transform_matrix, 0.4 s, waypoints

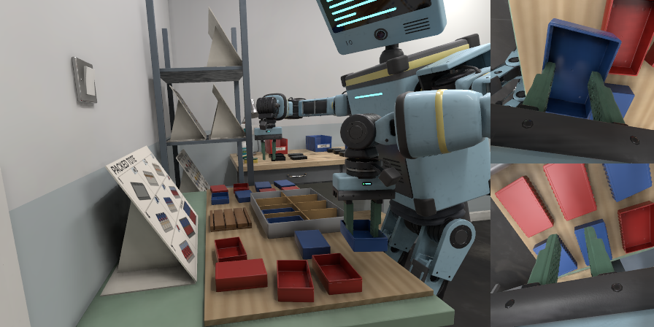R 412 -255 174, 0 0 -100, 99 -14 0, 29. L 326 362 96, 0 0 -100, 99 -15 0, 40. Base. Camera 610 909 344, -8 -98 -16, -99 9 -5
right matrix: 0.137 0.991 -0.004 0.412 0.991 -0.137 -0.001 -0.255 -0.001 -0.003 -1.000 0.174; gripper: 0.029
left matrix: 0.151 0.989 0.002 0.326 0.989 -0.151 0.002 0.362 0.002 0.001 -1.000 0.096; gripper: 0.040
base: 0.000 0.000 0.000

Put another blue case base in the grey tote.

right matrix: 0.140 0.990 0.000 0.413 0.990 -0.140 0.001 -0.254 0.001 -0.001 -1.000 0.174
left matrix: 0.418 0.908 -0.002 0.351 0.908 -0.418 0.000 0.286 -0.001 -0.001 -1.000 0.096; gripper: 0.045
